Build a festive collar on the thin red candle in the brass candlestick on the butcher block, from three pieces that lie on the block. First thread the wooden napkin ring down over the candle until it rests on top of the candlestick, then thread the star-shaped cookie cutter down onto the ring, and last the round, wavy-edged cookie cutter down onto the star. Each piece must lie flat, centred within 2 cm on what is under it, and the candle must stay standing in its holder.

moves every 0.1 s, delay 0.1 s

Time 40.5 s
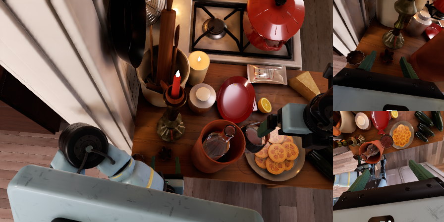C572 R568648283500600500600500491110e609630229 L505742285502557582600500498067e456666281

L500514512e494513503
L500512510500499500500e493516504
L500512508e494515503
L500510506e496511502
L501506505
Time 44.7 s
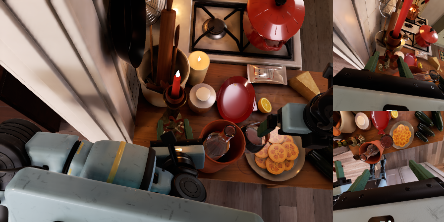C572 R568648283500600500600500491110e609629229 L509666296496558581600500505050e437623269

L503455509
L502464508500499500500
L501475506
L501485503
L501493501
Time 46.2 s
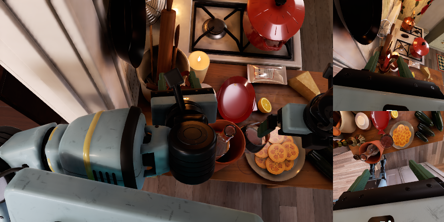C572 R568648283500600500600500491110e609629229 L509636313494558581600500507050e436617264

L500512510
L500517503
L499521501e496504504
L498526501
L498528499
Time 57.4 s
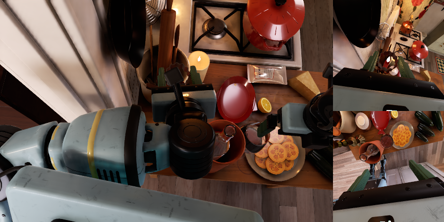C572 R568648283500600500600500491110e609629229 L509639316494553584600500507054e436618265

L501521499
L499525500
L498525501
L499523500
L500518499
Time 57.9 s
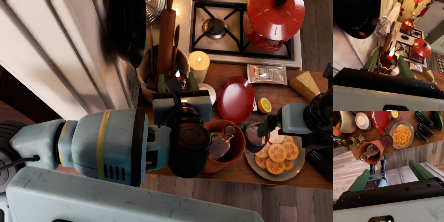C572 R568648283500600500600500491110e609629229 L509650317494553585600500507054e435622269

L500511499
L500507499
L500505500
L500503500
hold
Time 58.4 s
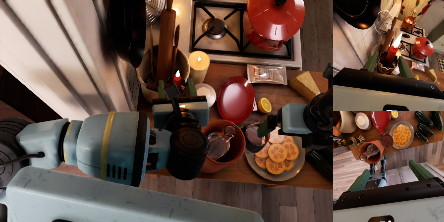C572 R568648283500600500600500491110e609629229 L509657317494553585600500507054e435624270

hold
L500501500500500500520
hold
hold
hold
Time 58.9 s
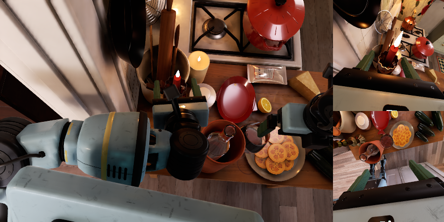C572 R568648283500600500600500491110e609629229 L509657317494553585600500507074e435624270

L500500497
L501500494
L502499487
L502500477
L502499468
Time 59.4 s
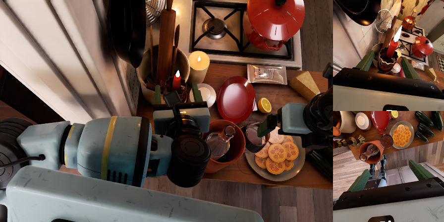C572 R568648283500600500600500491110e609629229 L510657312494553585600500507074e436624270

L503497462e508488488
L503497461
L503500464
L502502473
L502502483
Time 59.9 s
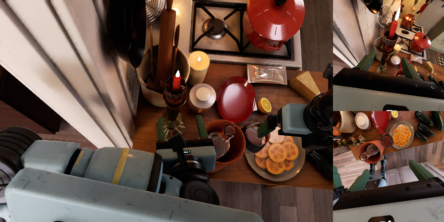C572 R568648283500600500600500491110e609629228 L512656292494552585600499507074e440619265

L501501492
hold
L500500500
hold
hold
L500500500
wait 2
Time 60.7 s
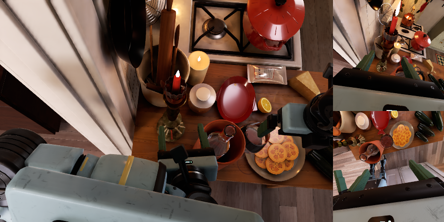C572 R568648283500600500600500491110e609629228 L512657289494553585600500507074e442618263

hold
hold
hold
hold
hold
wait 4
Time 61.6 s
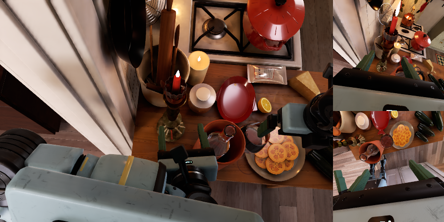C572 R568648283500600500600500491110e609629228 L512657289494553585600500507074e442618263

done
